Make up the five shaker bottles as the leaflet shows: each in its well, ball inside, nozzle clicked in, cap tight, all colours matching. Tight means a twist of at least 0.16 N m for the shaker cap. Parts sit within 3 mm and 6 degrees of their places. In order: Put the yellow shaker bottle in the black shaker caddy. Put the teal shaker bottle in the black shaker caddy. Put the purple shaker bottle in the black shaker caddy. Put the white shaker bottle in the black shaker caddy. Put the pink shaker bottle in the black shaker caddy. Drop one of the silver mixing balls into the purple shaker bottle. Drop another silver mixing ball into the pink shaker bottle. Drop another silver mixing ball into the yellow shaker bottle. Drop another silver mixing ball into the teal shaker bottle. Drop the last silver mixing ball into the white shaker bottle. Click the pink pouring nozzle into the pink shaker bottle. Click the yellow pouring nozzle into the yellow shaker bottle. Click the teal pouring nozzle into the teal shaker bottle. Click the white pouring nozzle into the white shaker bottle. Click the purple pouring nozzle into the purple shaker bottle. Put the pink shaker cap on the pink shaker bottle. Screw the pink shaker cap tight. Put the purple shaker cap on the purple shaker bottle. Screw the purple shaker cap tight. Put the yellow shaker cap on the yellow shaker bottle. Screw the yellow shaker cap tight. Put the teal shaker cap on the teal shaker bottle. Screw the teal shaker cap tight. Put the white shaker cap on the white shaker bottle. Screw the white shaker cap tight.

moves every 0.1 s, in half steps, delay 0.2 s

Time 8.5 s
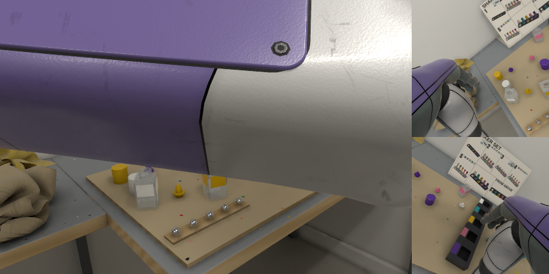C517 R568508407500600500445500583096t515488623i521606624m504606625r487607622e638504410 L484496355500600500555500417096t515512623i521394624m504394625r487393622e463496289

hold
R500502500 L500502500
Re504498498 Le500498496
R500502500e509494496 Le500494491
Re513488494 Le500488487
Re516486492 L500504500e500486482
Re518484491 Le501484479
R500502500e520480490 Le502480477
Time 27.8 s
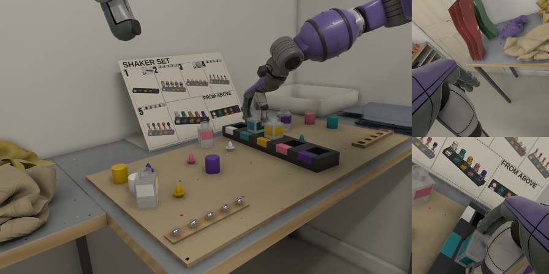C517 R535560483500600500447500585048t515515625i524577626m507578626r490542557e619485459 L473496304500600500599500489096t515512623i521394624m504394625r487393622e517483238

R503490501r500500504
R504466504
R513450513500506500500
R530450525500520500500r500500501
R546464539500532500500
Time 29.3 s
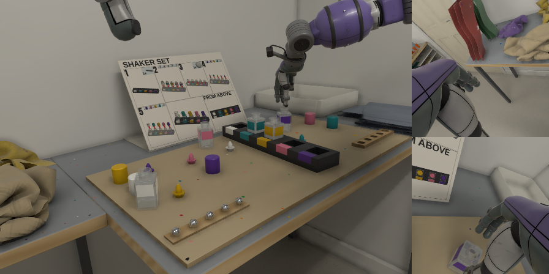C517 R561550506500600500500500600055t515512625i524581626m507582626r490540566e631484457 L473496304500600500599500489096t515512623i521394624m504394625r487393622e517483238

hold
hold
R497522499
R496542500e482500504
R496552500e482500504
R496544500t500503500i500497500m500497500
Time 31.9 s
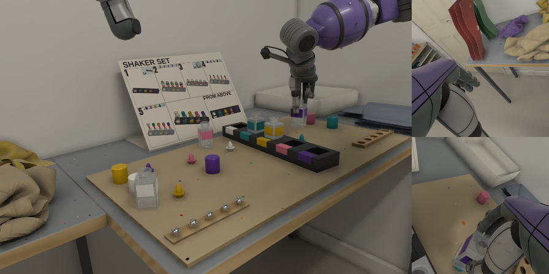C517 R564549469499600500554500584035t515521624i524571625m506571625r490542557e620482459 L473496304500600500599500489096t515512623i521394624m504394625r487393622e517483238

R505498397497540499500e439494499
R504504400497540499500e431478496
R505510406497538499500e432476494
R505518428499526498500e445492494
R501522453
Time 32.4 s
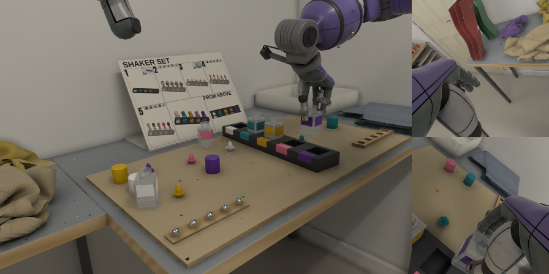C517 R565549443500600500580500561035t515521624i524571625m506571625r490542556e605480459 L473496304500600499599500489096t515512623i521394624m504394625r487393622e517483238

R501518475
hold
hold
hold
R499502503
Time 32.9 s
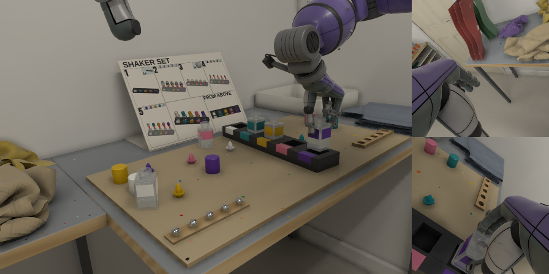C517 R565553434500600500584500554035t515521624i524571625m506571625r490542556e600480458 L473496304500600500599500489096t515512623i521394624m504394625r487393622e517483238

R497504504
R497506504500498500500
R496508502
R498510501
R500512500
R502512499
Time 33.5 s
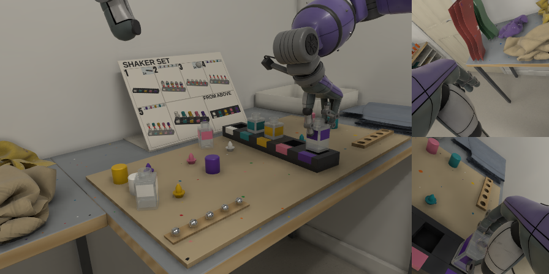C517 R564554435500600500584500555035t515521624i524571625m506571625r490542556e599481458 L473496304500600500599500489096t515512623i521394624m504394625r487393622e517483238

R500512500
R500512500
R500512500
R500512500
R500512500
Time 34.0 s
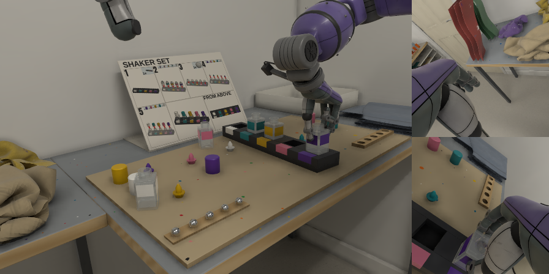C517 R565557435500600500584500555035t515521624i524571625m506571625r490542556e599482458 L473496304500600500599500489096t515512623i521394624m504394625r487393622e517483238

R500512500t500512498i500494499m500494499
Rt500503500i500499500m500499500
Rt500499500i500501500m500501500
Rt500499500i500502500m500501500
Rt500498500i500502500m500502500
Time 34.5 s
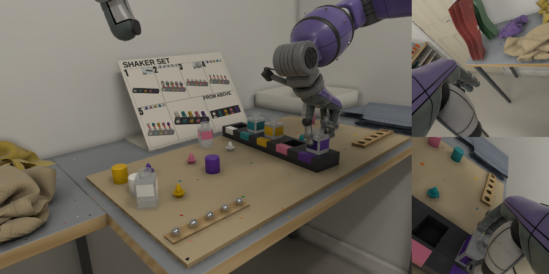C517 R565560435500600500584500555037t515520625i524572625m507571626r490542556e598483458 L473496304500600500599500489096t515512623i521394624m504394625r487393622e517483238

Rt500498500i500502500m500502500
Rt500494500i500506500m500508500r500499502
Rt500494500i500508500m500509500r500499505
Rr500498506
Rr500499506
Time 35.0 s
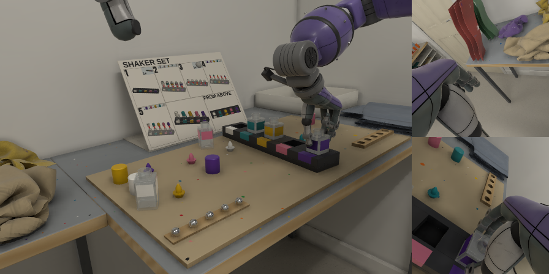C517 R565560435500600500584500555050t515514625i524579625m507579626r490541559e598483458 L473496304500600500599500489096t515512623i521394624m504394625r487393622e517483238

Rr500499504
R500494500r500500503
R498474501
R490450498500496500500
R475426490500486500500e487450496
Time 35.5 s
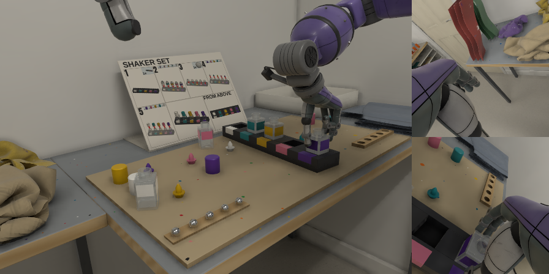C517 R564558435500600500584500555055t515512625i524582625m507582626r490540565e599483458 L473496304500600500599500489096t515512623i521394624m504394625r487393622e517483238

R454422480500476500500e456432484
R428442467500472500500e426430472
R410470458499472498500e405454462
R404490456500472500500e403476457
R406504455500470500500e408486454
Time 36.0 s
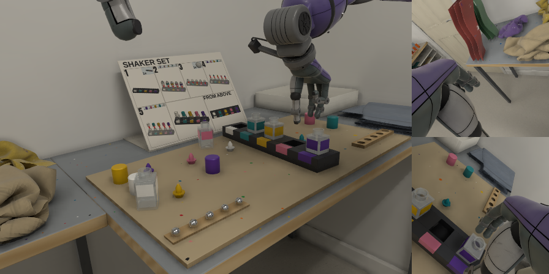C517 R551543429500600500572500570055t515512625i524582625m507582626r490540566e586469453 L473495304499600500599500489096t515512623i521394624m504394625r487393622e517483238

R404508456500470500500e410482444
R402508455500470500500e415484442
R401508458499472503500
R400506460499472503500m500499500
R402504464499472503500
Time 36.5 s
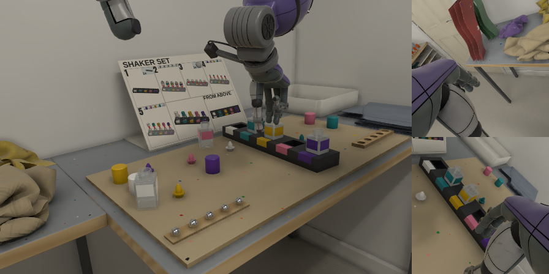C517 R526544418501600500551500586055t515512625i524582625m507582626r490540566e563466439 L473496304500600499599500489096t515512623i521394624m504394625r487393622e517483238

R405506462501472502500
R402506460501470502500
R403506459499470503500
R405506458499472503500
R404510456501472502500
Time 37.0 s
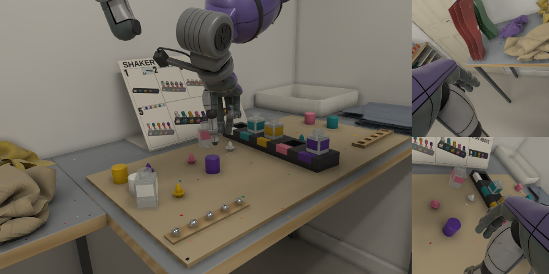C517 R500546407501600500528500596055t515512625i524582625m507582626r490540566e549470423 L473496304500600499599500489096t515512623i521394624m504394625r487393622e517483238

R406510455501472502500
R407510457499470503500
R412510461499470503500e472550440
R422514465501474502500e479564444
R446522478501486502500e487560455
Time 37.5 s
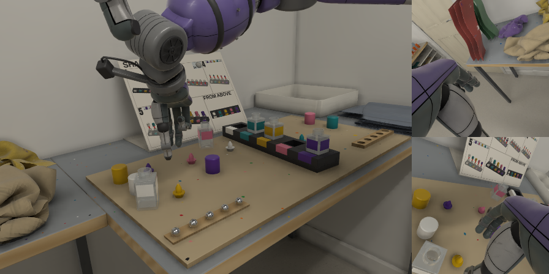C517 R476548396501600499502501600055t515512625i524582625m507582626r490540566e539478405 L473496304500600499599500489096t515512623i521394624m504394625r487393622e517483238

R469524487e493542468
R487518496e499522485
Re501508497
hold
hold
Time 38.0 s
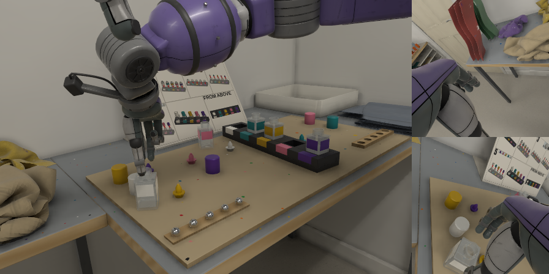C517 R468552392500600500496500600055t515512625i524582625m507582626r490540566e537487397 L473495304500600500599500489096t515512623i521394624m504394625r487393622e517483238

hold
R499520503
R500540504500498500500e504536498
R498552505e504550496
R496548506500498500500t500503500i500497500m500497500e505546493
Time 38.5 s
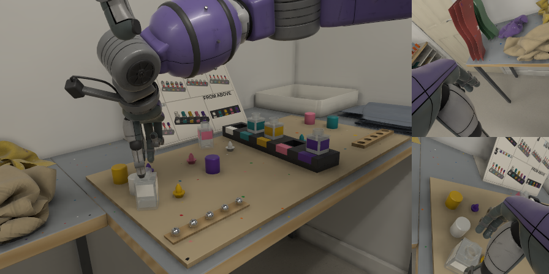C517 R468556392500600500495500600055t515512625i524582625m507582626r490540566e537491397 L473496304500600500599500489096t515512623i521394624m504394625r487393622e517483238

R497534504t500508500i500492500m500491500e503532492
R498516501t500512500i500488500m500487500e502518495
R498506501t500511500i500489500m500492500
Rt500504500i500495500m500494500
Rt500503499i499499500m500497499
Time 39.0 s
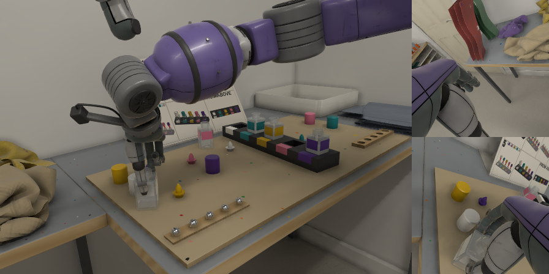C517 R468563393500600500494500600037t515520625i524572626m507572626r490540566e538498395 L473496304500600500599500489096t515512623i521394624m504394625r487393622e517483238

R500502500t501510498i499497499m499494498r500500498
R500498500t502517496i499493498m499492497r500500497
R501474502t502518496m499491497e501496511
R502448508t502519496i499491498m500490497r500500497e502484526
R513430527500496500500t501518496r500500497e510466560
R527426549500490500500e520454590
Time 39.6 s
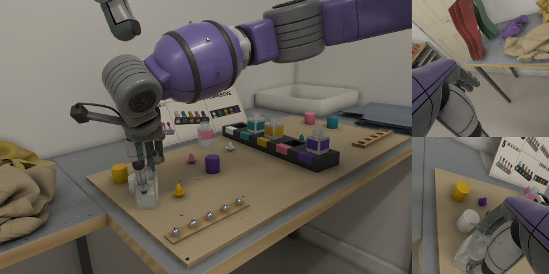C517 R467560394500600500494500600035t515521624i524571625m506571626r490540563e538497398 L473496304500600500599500489096t515512623i521394624m504394625r487393622e517483238

R538444577500488500500r500500497e536460607
R545472594499488498500
R549488603499488498500
R550494600499488498500r500501498
R551496598500488500500
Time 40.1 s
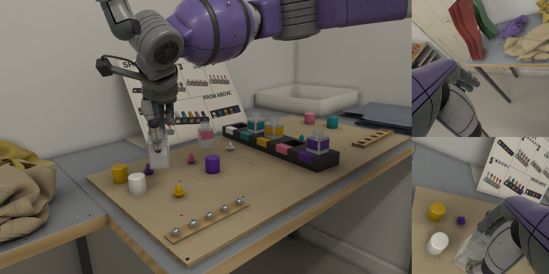C517 R476546411500600500485500599035t515521624i523571625m506570626r490540559e548488423 L473496304500600500599500488096t515512623i521394624m504394625r487393622e517483238

R553496598500488500500
R554494600499488498500t500518496r500501499
R554494600499488498500
R554496600500488500500
R553498601500488500500e584504552
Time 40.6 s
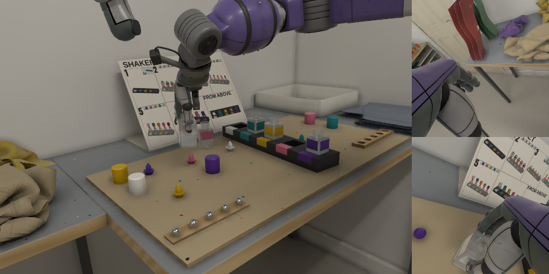C517 R489545436500600500475500597035t515521624i523571625m506570626r490542556e567486444 L473496304500600500599500488096t515512623i521394624m504394625r487393622e517483238

R551496598500488500500
R554494596500488500500
R556492595500488500500
R557492601500488500500
R553492598500488500500
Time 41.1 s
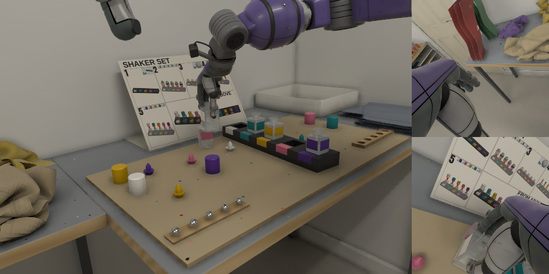C517 R503544461500600500464500593035t515521624i523571625m506570626r490542556e588486455 L473496304500600500599500489096t515512623i521394624m504394625r487393622e517483238

R553492601500488500500
R553498598500488500500
R554508600503488501500
R547526586501488502500
R536542572500488500500
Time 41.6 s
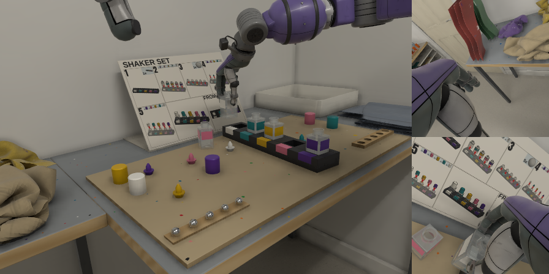C517 R517543487500600499454501589035t515521624i523571625m506570626r490542556e605486459 L473496304500600500599500489096t515512623i521394624m504394625r487393622e517483238

R521548543
R509542518
R502524504
hold
R500500500
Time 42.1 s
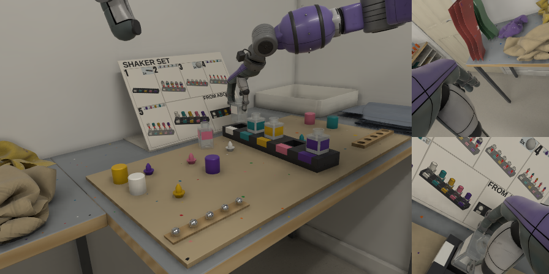C517 R524553500501600500448501585035t514521624i523571625m506570626r490542556e608489459 L473496304500600500599500489096t515512623i521394624m504394625r487393622e517483238

hold
hold
R503502496
R504504491501498502500
R505506493
R504510498
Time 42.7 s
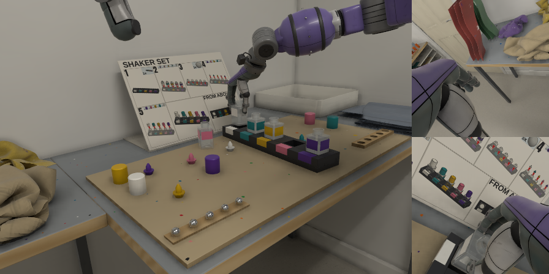C517 R524553499500600500448500585035t514521624i523571625m506570626r490542556e609489459 L473496304500600500599500489096t515512623i521394624m504394625r487393622e517483238

R500512500
R499512498
R501512497
R502512499
R502514499499500498500
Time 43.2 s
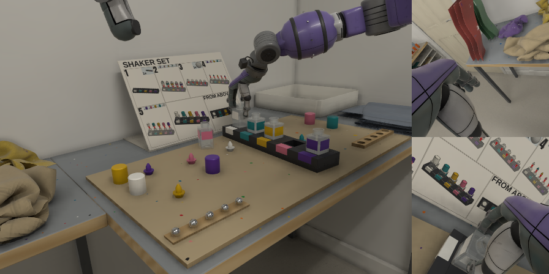C517 R525556499499600500447499585035t514521624i523571625m506571626r490542556e609490459 L473496304500600500599500489096t515512623i521394624m504394625r487393622e517483238

R502514499
R502514499e496496500
R502512499t501512498i500494499m500493498r500501500
Rt500503500i500499500m500498500r500501500
R501504497t500499500i500501500m500501500r500499500
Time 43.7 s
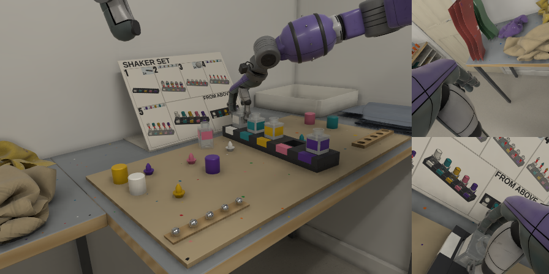C517 R525559499500600500447500585035t514521624i524571625m507571626r490542556e608490459 L473496304500600500599500489096t515512623i521394624m504394625r487393622e517483238

Rt500498500i500501500m500501500r500499500
Rt500498500i500502500m500501500
R500500500t500497500i500502500m500502500
Rt500494500i500506500m500508499r500499502
Rt500493500i500508500m500511499r500499505
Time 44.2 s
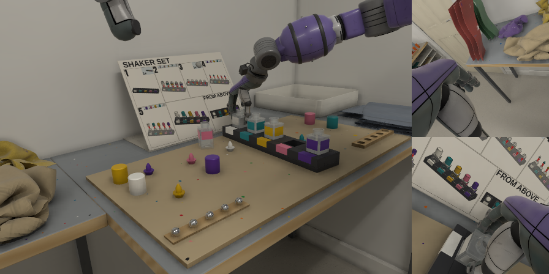C517 R525560499500600500447500585041t514518625i524574626m507574626r490542556e608490459 L473496304500600500599500489096t515512623i521394624m504394625r487393622e517483238

Ri500506500m500507499r500498506
Rt501498500m500502500r500499506
R497492499r500500505
R495470498
R484450490500504500500
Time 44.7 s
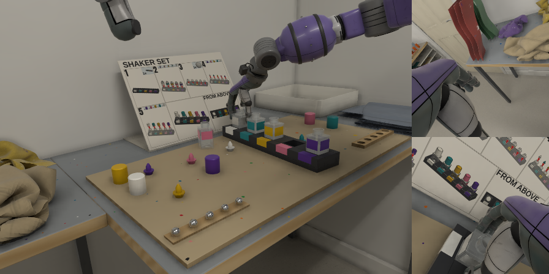C517 R525559499500600500448500585055t515512625i524582626m507583625r490540564e608490459 L473496304500600500599500489096t515512623i521394624m504394625r487393622e517483238

R460444469500516500500r500500501
R434454444500526500500m500499500
R417470427500532500500
R413484425500534500500
R417498427500534500500
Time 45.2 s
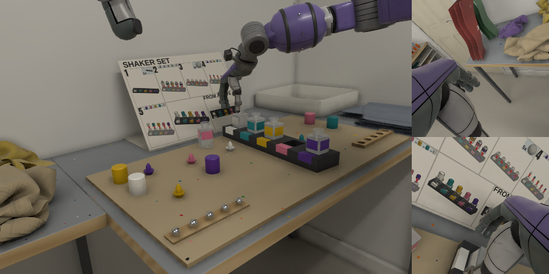C517 R515549491500600500459500591055t515512625i524582626m507582626r490540566e602488458 L473496304500600500599500489096t515512623i521394624m504394625r487393622e517483238

R428508435502528499500
R451520455502516499500
R469522473
R488516490
R496506497
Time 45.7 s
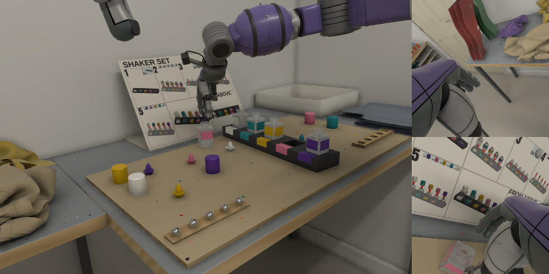C517 R497551475500600500480500598055t515512625i524582626m507582626r490540566e577490450 L473496304500600500599500489096t515512623i521394624m504394625r487393622e517483238

hold
hold
R499522503
R499544503
R500554504
R499544507500498500500t500503500i500497500m500497500
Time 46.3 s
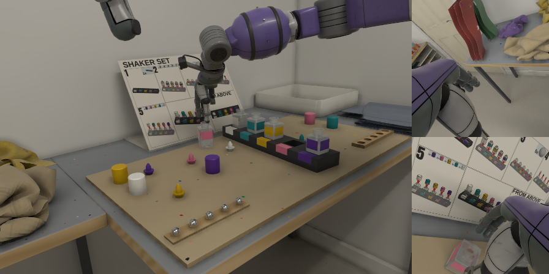C517 R497554475500600500480500598055t515512625i524582626m507582626r490540566e576492449 L473496304500600500599500489096t515512623i521394624m504394625r487393622e517483238

R500530504t500508500i500492500m500491500
R500516500t500512500i500488500m500488500
Rt500511500i500489500m500489500
R500500500t500504500i500494500m500494500
Rt500503499i499498499m499498499
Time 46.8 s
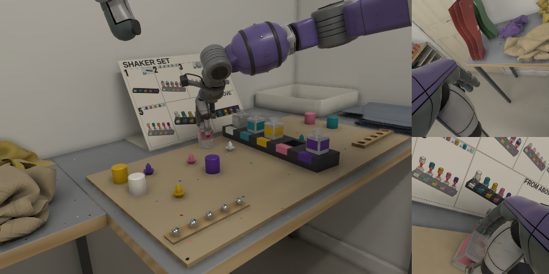C517 R497563476500600500479500598038t515520625i524572626m507572626r490540566e576495449 L473496304500600500599500489096t515512623i521394624m504394625r487393622e517483238

Rt501510498i499496499m499496498r500500498
R500498500t501518496i499493498m499493497r500500497
R505476497t501518496i499492498m500492497
R515454495500504500500t501519496i499490498m500490497r500500497
R536442487498516501500r500500497
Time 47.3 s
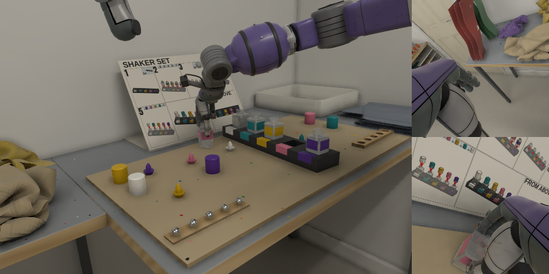C517 R497562476500600500479500598035t515521624i524571625m506571625r490540564e576495449 L473496304500600500599500489096t515512623i521394624m504394625r487393622e517483238

R559446480498532501500e535468521
R573452472499540498500m500491497r500500497
R581460469499542498500
R580466467499540498500
R584468467499542498500r500501498
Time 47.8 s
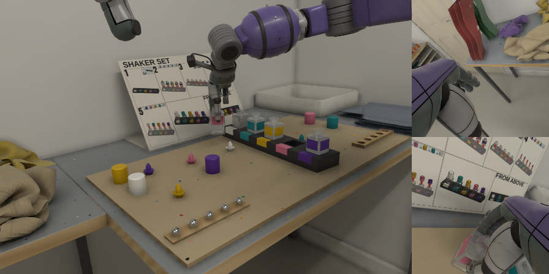C517 R509549471499600500501500600035t515521624i524570625m507570625r490540560e585488454 L473496304500600500599500489096t515512623i521394624m504394625r487393622e517483238

R581470466499540498500
R581470464499542498500e534482510
R578470463499542498500r500501499e529466508
R579468465499540498500e528454506
R579470465498540496500e530454505
